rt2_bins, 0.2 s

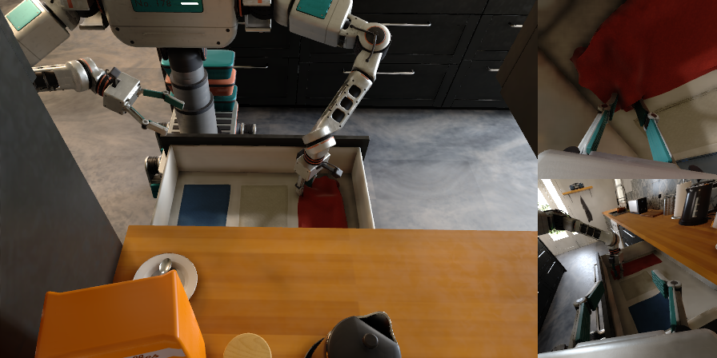R 431 31 1036, 23 90 -36, 97 -26 -2, 100. L 431 431 725, -13 -8 -99, 72 -69 -3, 40. Camera 1275 317 1791, -63 -1 -77, -1 100 0

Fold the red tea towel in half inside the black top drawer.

0 128 128 128 128 128 128 78 126 130 128 128 126 128 164
